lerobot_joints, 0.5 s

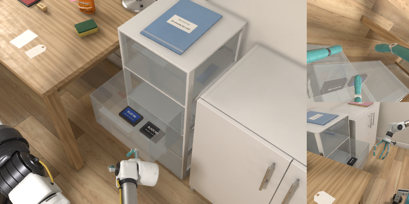R joints 42 75 -50 135 84 -47 -46, 479 -152 555, 7 64 -77, -3 77 64, 75, tips 0 -42 200, 39 22 200, -39 22 200. Torso joints 106. Camera 126 -829 1909, 38 49 -78, 77 -64 -3
{"j1.pos": 42.4, "j2.pos": 75.4, "j3.pos": -50.0, "j4.pos": 134.6, "j5.pos": 84.0, "j6.pos": -47.1, "j7.pos": -45.8, "grip.pos": 43, "thumb_x.pos": 0.0, "thumb_y.pos": -42.2, "thumb_z.pos": 199.8, "index_x.pos": 39.0, "index_y.pos": 22.4, "index_z.pos": 199.8, "middle_x.pos": -39.0, "middle_y.pos": 22.4, "middle_z.pos": 199.8, "t1.pos": 105.6}

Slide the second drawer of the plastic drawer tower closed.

{"j1.pos": 16.5, "j2.pos": 59.1, "j3.pos": -46.5, "j4.pos": 131.3, "j5.pos": 34.2, "j6.pos": -24.6, "j7.pos": -24.3, "grip.pos": 16, "thumb_x.pos": 0.0, "thumb_y.pos": -16.6, "thumb_z.pos": 199.9, "index_x.pos": 17.6, "index_y.pos": 10.6, "index_z.pos": 199.9, "middle_x.pos": -17.6, "middle_y.pos": 10.6, "middle_z.pos": 199.9, "t1.pos": 105.6}
